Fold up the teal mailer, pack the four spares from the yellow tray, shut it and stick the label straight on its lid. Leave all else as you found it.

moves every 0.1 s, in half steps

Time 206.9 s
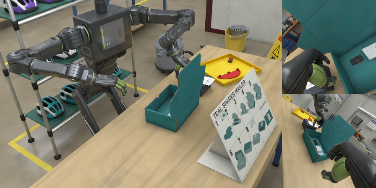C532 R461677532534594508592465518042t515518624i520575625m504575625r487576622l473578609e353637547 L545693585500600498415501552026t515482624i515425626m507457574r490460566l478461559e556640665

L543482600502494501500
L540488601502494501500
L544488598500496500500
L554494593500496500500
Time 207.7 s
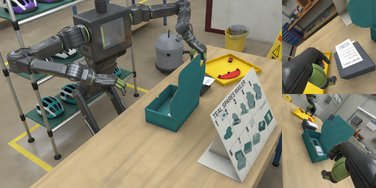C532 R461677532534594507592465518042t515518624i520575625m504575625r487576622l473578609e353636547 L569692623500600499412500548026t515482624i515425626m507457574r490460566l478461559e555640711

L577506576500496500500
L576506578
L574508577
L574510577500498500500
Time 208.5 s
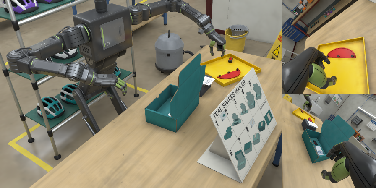C532 R461677532534594507592465518042t515518624i520575625m504575625r487576622l473578609e353636547 L605698659500600499410500544026t515482624i515425626m507457574r490460566l478461559e543639734

L573510577
L572508572500498500500
L572506572500498500500
L574504573501496498500
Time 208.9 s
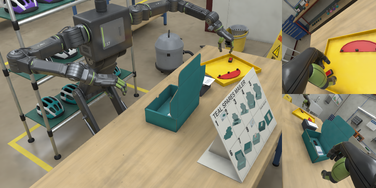C532 R461677533534594507592465518042t515518624i520575625m504575625r487576622l473578609e353636547 L619700673499600499410500543026t515482624i515425626m507457574r490460566l478461559e542639735

L576504574
Re500502500 L574508573e518500474
L557506556501498498500
L525498526
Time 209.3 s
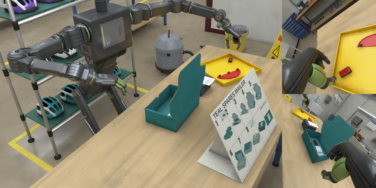C532 R462677533534594507592465518042t515518624i520575625m504575625r487576622l473578609e353636547 L636701689500600499409500541026t515482624i515425626m507457574r490460566l478461559e546640730

hold
L496496501
hold
L494516494t500503501i500497500
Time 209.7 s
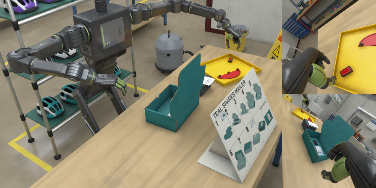C532 R461677533534594507592465518042t515518624i520575625m504575625r487576622l473578609e353636547 L636702689500600499409501541026t515482624i515425626m507457574r490460566l478461559e546640730

L486546480500498500500
L483562477500496500500t500503500
L484560484
L488548492
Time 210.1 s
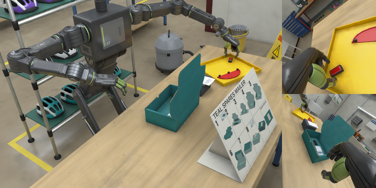C532 R461677533534594507592465518042t515518624i520575625m504575625r487576622l473578609e353636547 L633714685500600500408500539030t515485624i515422626m507457574r490460566l478461559e547642729

L492540499
L495526502
hold
L499498502
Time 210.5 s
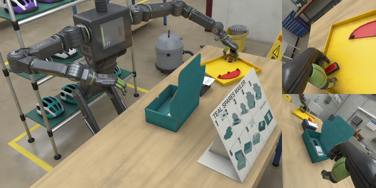C532 R461677533534594507592465518042t515518624i520575625m504575625r487576622l473578609e353636547 L632720685500600500408500539031t515485624i515422626m507457574r490460566l478461559e547644727

hold
hold
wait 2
L494496498
hold
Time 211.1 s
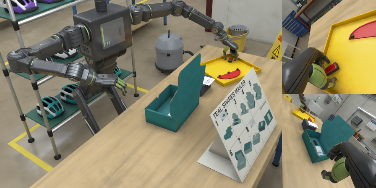C532 R461677533534594507592465518042t515518624i520575625m504575625r487576622l473578609e353636547 L632720684500600499408500539031t515485624i515422626m507457574r490460566l478461559e547644727

hold
hold
Lt500494500i500506499
hold
Li500506500
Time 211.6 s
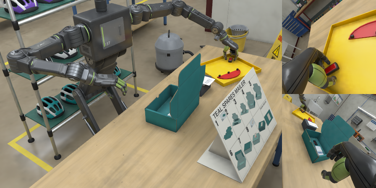C532 R461677533534594507592465518042t515518624i520575625m504575625r487576622l473578609e353636547 L632720684500600500408500539024t515480624i515427625m507457574r490460566l478461559e547644728

Lt500496500i500504500
Lt500497500i500504500
Lt500497500i500505500
Lt500496500i500504500
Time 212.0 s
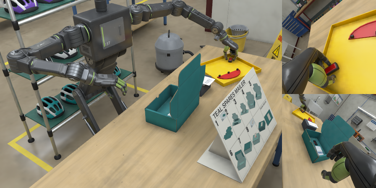C532 R461677533534594507592465518042t515518624i520575625m504575625r487576622l473578609e353636547 L632720684500600500408500539018t515477624i515432625m507457574r490460566l478461559e547644728

Lt500496500i500504500
Lt500496500i500505500
Lt500496500
Lt500496500i500505500
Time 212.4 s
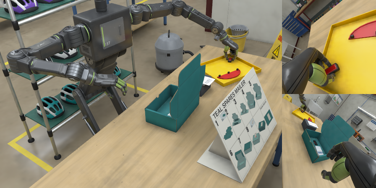C532 R461677533534594507592465518042t515518624i520575625m504575625r487576622l473578609e353636547 L632720684500600500408500539012t515473624i515436626m507457574r490460566l478461559e547644728

Lt499500500i500501500
Lt501492498i502509497m500500499r500500499
Lt502484495i503517494m500500497r500500497l501500498
Lt503477492i504522491
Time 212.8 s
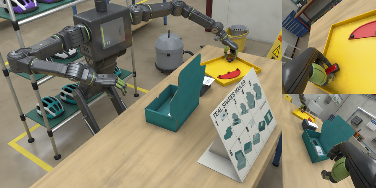C532 R461677533534594507592465518042t515518624i520575625m504575625r487576622l473578609e353636547 L632720684500600500408500539010t515472624i516438625m507456572r490460564l479461558e547644728

Li503520492m500500497r500500497l501499497
Lt502478493i503521492m500500497r500500497
Lm500500497l500500498
Lm500500497r500500497l500500498
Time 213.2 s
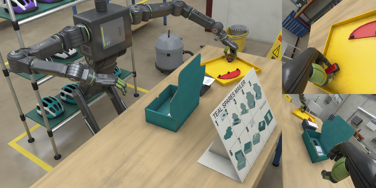C532 R461677533534594507592465518042t515518624i520575625m504575625r487576622l473578609e353636547 L632720684500600500408500539009t515471624i515438625m507456568r490460561l479460555e547644728

hold
Lm500500497r500500497l500499498
hold
Lm500500497r500499498l500499498
L498492499
L498472499
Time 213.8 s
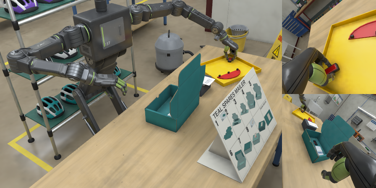C532 R461677533534594507592465518042t515518624i520575625m504575625r487576622l473578609e353636547 L632720684500600500408500539009t515471624i515438625m507456564r490459557l478459552e547644728

L500444500m499499498r499499499l500499499
L500418500
L494404494500502500500
L471424473r500499499
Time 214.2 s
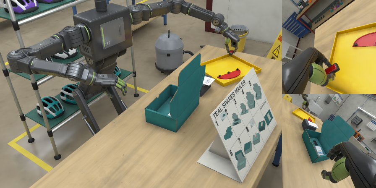C532 R461677533534594507592465518042t515518624i520575625m504575625r487576622l473578609e353636547 L632704684500600499408501539009t515471624i515438625m506455563r490458557l478458551e545640731

L448454450500504500500
L435476437
L429488432499502502500
L425492429499502502500
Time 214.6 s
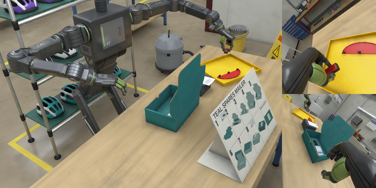C532 R461677533534594507592465518042t515518624i520575625m504575625r487576622l473578609e353636547 L621697673501600499409501541009t515471624i515438625m506455562r490458556l478458551e543639734

L422490428500504500500
L417490428
L415492428499504502500
L417490428
